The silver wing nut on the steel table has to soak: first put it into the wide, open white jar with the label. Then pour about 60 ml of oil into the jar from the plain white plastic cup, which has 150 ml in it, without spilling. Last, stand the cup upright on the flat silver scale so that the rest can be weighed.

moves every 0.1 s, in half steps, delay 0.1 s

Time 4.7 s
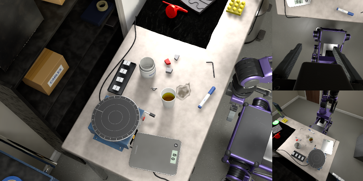C562 R556765364499600500544501590080e643712373

hold
R497504505
R491508511500500500495
R477520523502498501500
R464530536501496503495
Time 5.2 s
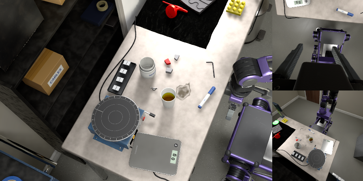C562 R554767367499600500544500590075e642713373

R452542550501496503500
R443550561501496503495
R438556564502496504500
R438556567502496504495
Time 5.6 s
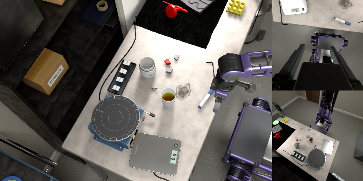C562 R542777379497600501541500591065e632715377

R438554567502496504500
R437554566502494504495
R437556566502494504500
R437556566501496506495
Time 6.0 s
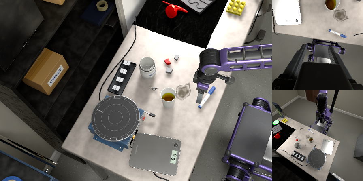C562 R529789393495600502537500593055e619720383

R437556566501496506500
R437554566502496504495
R437556566502496504500
R437556566502496504495
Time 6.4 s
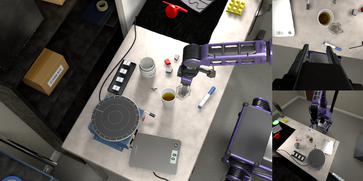C562 R515801408492600503535500594045e606728390

R438556567502494504500
R438556564502494504490
R439558563503496507500
R440564561501496506500
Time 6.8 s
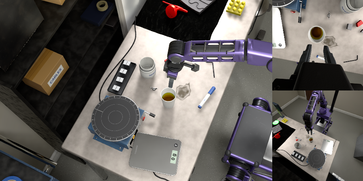C562 R503811420490599504531499595030e596737396

R445570557502496504500
R450580551
R457586539502498504500
R463592531
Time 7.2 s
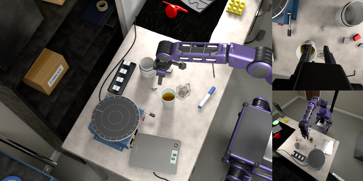C562 R492828432489599504529499596030e584754403

R471588522501498503500
R478580514
R487560508
R492542504
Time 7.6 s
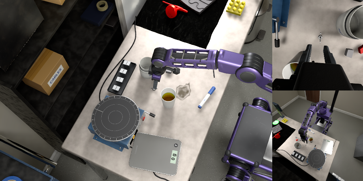C562 R486847436487599505528499596030e577770406

R497522501
hold
R500500500
hold
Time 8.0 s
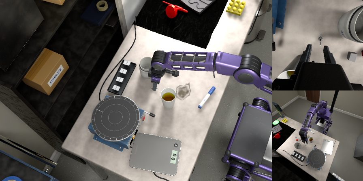C562 R486850436487599505528499596030e576771406

hold
R499504502
R498512503
R497526508
R495540511
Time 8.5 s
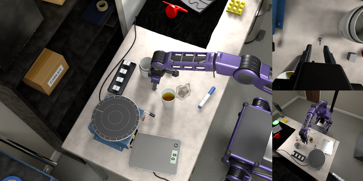C562 R486851437487599505528499596030e576773407

R494546513500502500500
R493540507
R495532504
R496524502
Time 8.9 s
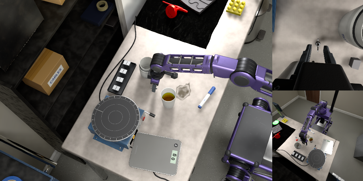C562 R484860439487599505529499596030e574781407

R498514503
R500506500
hold
hold
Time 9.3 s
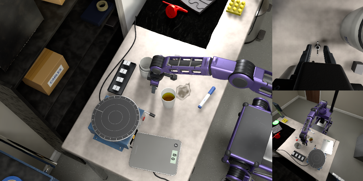C562 R484863439487599505529499596030e574782408

R500500500500500500470
hold
hold
hold
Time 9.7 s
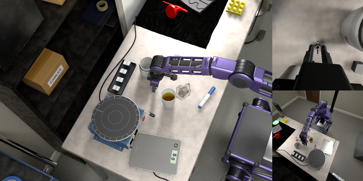C562 R484863439487599505529499596012e574782408

hold
hold
R500490500
R503478499
R503458502502500501500
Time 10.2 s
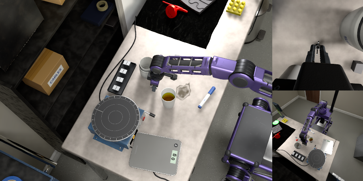C562 R484861439487599505529499596011e574780407

R503440507502500504500
R499424519504500508500
R495414533507500512500
R491420554508498513500
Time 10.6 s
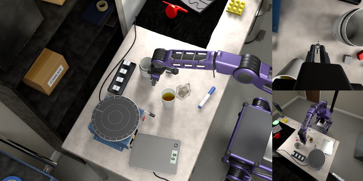C562 R484845443481598508529497596011e578770408

R490436570510498514500
R489462574509500516500
R492478567508500513500
R496492550506500509500
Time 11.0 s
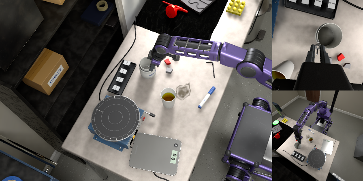C562 R482836458472595514528494596011e580770412

R498498532
R498500513
R498502503
hold
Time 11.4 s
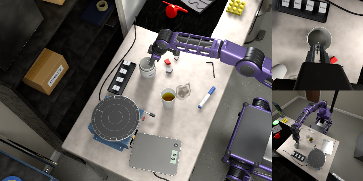C562 R482835462470594515529493596011e580772414

hold
R496508502501504503500
R490520508498510506500
R482540512496518509500
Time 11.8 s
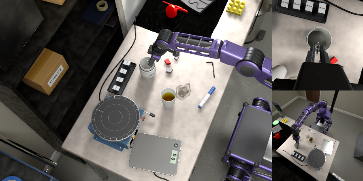C562 R481837463469594516532494595011e580772414

R475556517497524512500
R473566516498520513500
R474566514499514512500
R479564513500508507500
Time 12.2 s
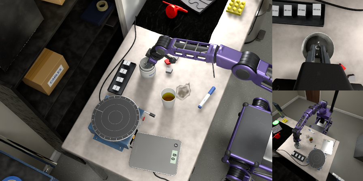C562 R476850466463591519545500589011e577782415

R481556511501502506500
R484540509
R489522505
R494512501
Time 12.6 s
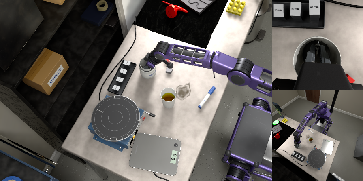C562 R472859468461590520546500589011e575794415

hold
hold
R500500500
R500500500500500500515
R500500500500500500506
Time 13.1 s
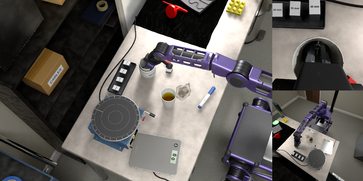C562 R472860468461590520546500589011e575795415

hold
R500500500500500500494
hold
R500500500500500500503
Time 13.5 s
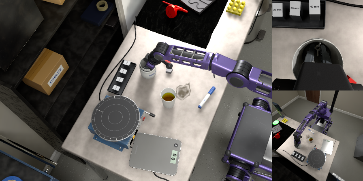C562 R472860468461590520546500589014e575795415

hold
hold
hold
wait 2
R503490499
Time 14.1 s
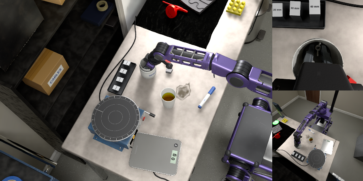C562 R472860468461590520546500589017e575795415

R507478497
R516456494
R522440488
R529422486
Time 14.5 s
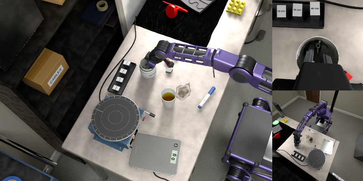C562 R475851466461590520546500589017e578780415

R532414481500500500500
R541412474502500504500e550384490
R549420466504500508508e563378482
R558440452505500511500e565380467
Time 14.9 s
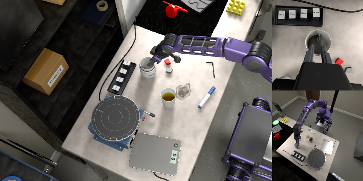C562 R484833461458588522546500589017e588755412

R562462436507498512519
R563486424507498512500
R560504420507500512510
R559510419506500513500
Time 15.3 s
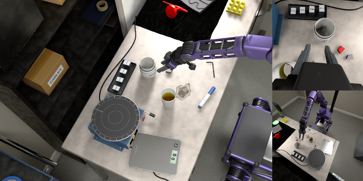C562 R497829446449582526546500589046e601735400

R559510419507500514511
R557510422507500512500
R555512421507500512510
R554510426507500512500
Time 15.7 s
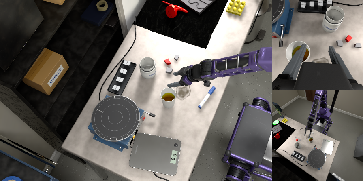C562 R509831429441575530545500589067e607726382

R550508428507500512513
R542516430507500514500e509498407
R531530432509500518500
R508542459511500519500
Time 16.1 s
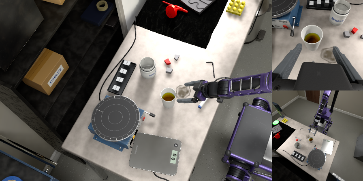C562 R518834414433566534545501589080e609725362

R478548490511500517500
R466542511505500511500
R474528509504500505500
R487512506
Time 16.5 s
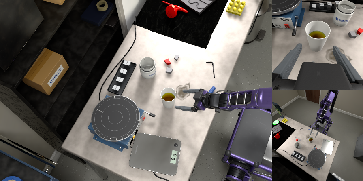C562 R513842413427558537545500589080e598734356

R494506501
R499502502499500502500
hold
hold
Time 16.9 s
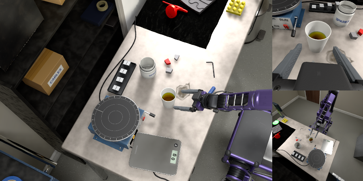C562 R512843413427557537545500589080e597735356

hold
R493504503
R484510506
R470520513
R459528518
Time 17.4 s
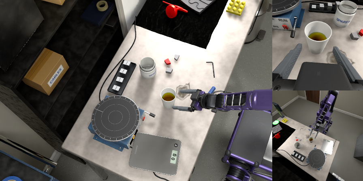C562 R509845415427557537545500589080e594737357

R454534522
R454534522
R458532520
R465528517
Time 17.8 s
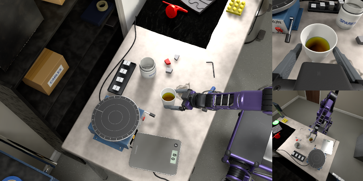C562 R499853420427557537545500589080e585746360

R474522514
R482514509
hold
hold
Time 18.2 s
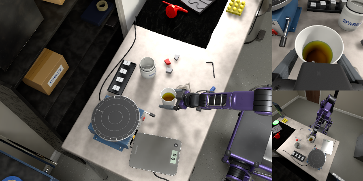C562 R495856422427557537545500589080e582750362

R500500500
hold
R500500500500500500496
hold
R500500500500500500496
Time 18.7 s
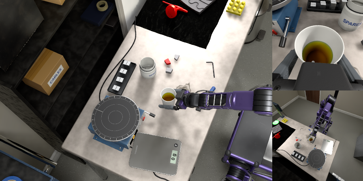C562 R495856422427557537545500589076e582750362

hold
R500500500500500500496
hold
R500500500500500500496
